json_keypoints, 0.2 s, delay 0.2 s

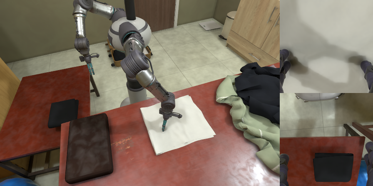R 273 39 861, 0 0 -100, 0 100 0, 83, tips 0 -50 96, 8 49 97, -8 49 97. L -38 485 751, 0 0 -100, 67 74 0, 81, tips 0 46 96, 8 -46 96, -8 -46 96. Camera 167 888 1472, -14 -66 -74, -95 29 -8
{"right": {"points": [272.6, 39.2, 980.6, 272.7, -12.3, 860.6, 272.6, 90.9, 860.6], "thumb": [0.0, -49.8, 96.1], "index": [7.6, 49.0, 96.9], "middle": [-7.6, 49.0, 96.9]}, "left": {"points": [-37.5, 484.5, 870.6, -4.2, 522.0, 750.6, -71.8, 447.6, 750.6], "thumb": [0.0, 45.7, 95.8], "index": [7.6, -46.4, 96.1], "middle": [-7.6, -45.9, 96.2]}}

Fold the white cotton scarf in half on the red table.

{"right": {"points": [272.8, 39.6, 980.5, 272.9, -11.9, 860.5, 272.8, 91.3, 860.5]}, "left": {"points": [23.5, 493.7, 868.4, 55.8, 529.5, 748.4, -9.0, 458.1, 748.4], "thumb": [0.0, 45.4, 96.0], "index": [7.6, -41.5, 98.3], "middle": [-7.6, -42.6, 98.3]}}
